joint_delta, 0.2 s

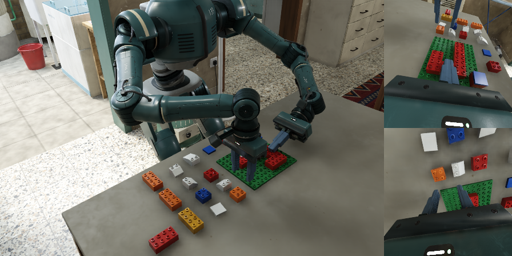R joints 71 34 -67 79 -108 97 131, 544 -211 63, 1 0 -100, -100 2 -1, 43. L joints 58 26 -74 73 -54 47 -77, 516 -43 40, -1 -92 -40, -100 1 -1, 0. Torso joints 341. Base. Camera 952 -687 626, -66 50 -56, 63 78 -4

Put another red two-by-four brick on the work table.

R509434490483491508548500 L498497491491492500502500
